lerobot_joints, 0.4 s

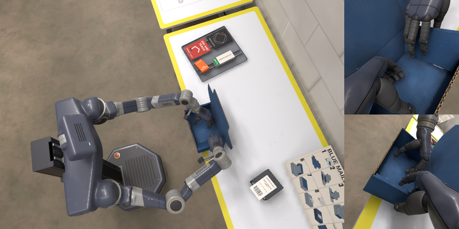R joints 17 77 -64 43 96 -81 -66, 617 -77 847, 0 1 -100, 6 100 1, 57, tips 14 32 127, 26 92 126, 5 116 126, -22 93 125, -35 84 111. L joints 15 51 -32 69 47 -79 -2, 608 66 823, -15 -25 -96, -88 48 1, 63, tips 14 4 124, 21 -74 125, 4 -74 125, -14 -74 122, -27 -76 109. Torso joints 465. Base. Camera 468 -375 2353, -1 34 -94, 96 -25 -10
{"right_j1.pos": 17.1, "right_j2.pos": 76.7, "right_j3.pos": -63.9, "right_j4.pos": 42.6, "right_j5.pos": 95.6, "right_j6.pos": -81.2, "right_j7.pos": -66.4, "right_grip.pos": 60, "right_thumb_x.pos": 13.5, "right_thumb_y.pos": 32.0, "right_thumb_z.pos": 126.6, "right_index_x.pos": 25.9, "right_index_y.pos": 92.4, "right_index_z.pos": 125.9, "right_middle_x.pos": 4.9, "right_middle_y.pos": 116.5, "right_middle_z.pos": 126.4, "right_ring_x.pos": -21.8, "right_ring_y.pos": 93.4, "right_ring_z.pos": 124.5, "right_little_x.pos": -35.1, "right_little_y.pos": 84.3, "right_little_z.pos": 110.9, "left_j1.pos": 15.0, "left_j2.pos": 51.0, "left_j3.pos": -32.3, "left_j4.pos": 69.3, "left_j5.pos": 47.1, "left_j6.pos": -78.7, "left_j7.pos": -2.4, "left_grip.pos": 66, "left_thumb_x.pos": 13.8, "left_thumb_y.pos": 4.3, "left_thumb_z.pos": 124.2, "left_index_x.pos": 20.5, "left_index_y.pos": -73.6, "left_index_z.pos": 125.0, "left_middle_x.pos": 3.9, "left_middle_y.pos": -73.9, "left_middle_z.pos": 125.2, "left_ring_x.pos": -13.6, "left_ring_y.pos": -73.8, "left_ring_z.pos": 121.6, "left_little_x.pos": -27.3, "left_little_y.pos": -76.2, "left_little_z.pos": 109.3, "t1.pos": 465.3, "forward.pos": 0.0, "left.pos": 0.0, "turn_left.pos": 0.0}

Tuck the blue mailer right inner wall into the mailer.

{"right_j1.pos": 17.1, "right_j2.pos": 76.8, "right_j3.pos": -63.9, "right_j4.pos": 42.3, "right_j5.pos": 95.5, "right_j6.pos": -81.1, "right_j7.pos": -66.3, "right_grip.pos": 28, "right_thumb_x.pos": 14.6, "right_thumb_y.pos": 38.8, "right_thumb_z.pos": 124.7, "right_index_x.pos": 22.6, "right_index_y.pos": 67.5, "right_index_z.pos": 125.0, "right_middle_x.pos": 4.8, "right_middle_y.pos": 116.2, "right_middle_z.pos": 126.5, "right_ring_x.pos": -13.2, "right_ring_y.pos": 69.3, "right_ring_z.pos": 123.6, "right_little_x.pos": -34.0, "right_little_y.pos": 63.8, "right_little_z.pos": 112.6, "left_j1.pos": 14.9, "left_j2.pos": 50.8, "left_j3.pos": -32.4, "left_j4.pos": 67.5, "left_j5.pos": 47.1, "left_j6.pos": -79.4, "left_j7.pos": -2.2, "left_grip.pos": 66, "left_thumb_x.pos": 13.8, "left_thumb_y.pos": 3.4, "left_thumb_z.pos": 124.7, "left_index_x.pos": 20.5, "left_index_y.pos": -73.6, "left_index_z.pos": 125.0, "left_middle_x.pos": 3.9, "left_middle_y.pos": -73.7, "left_middle_z.pos": 125.6, "left_ring_x.pos": -13.2, "left_ring_y.pos": -74.1, "left_ring_z.pos": 122.9, "left_little_x.pos": -27.6, "left_little_y.pos": -75.8, "left_little_z.pos": 109.1, "t1.pos": 464.6, "forward.pos": 0.0, "left.pos": 0.0, "turn_left.pos": 0.0}
